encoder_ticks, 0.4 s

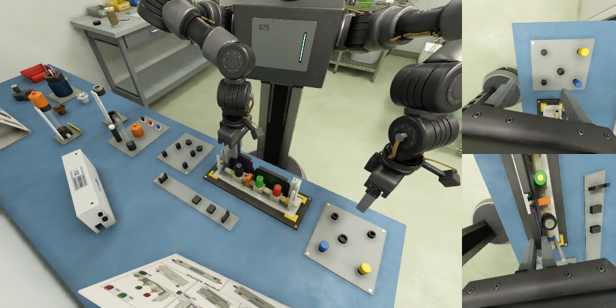R joints 115 3 -117 97 -62 21 -72, 508 -47 114, 0 -1 -100, 97 -25 0, 11. L joints 121 32 -131 91 -66 25 -154, 572 329 141, 0 0 -100, 87 -49 0, 84. Torso joints 705. Base. Camera 959 118 623, -63 -26 -73, -33 94 -4
3355,2085,713,3152,1344,2292,1227,11,3421,2417,556,3085,1296,2332,291,84,705,0,0,2048

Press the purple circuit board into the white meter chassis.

3328,2082,703,3149,1354,2266,1227,0,3421,2416,555,3083,1296,2333,290,84,705,0,0,2048
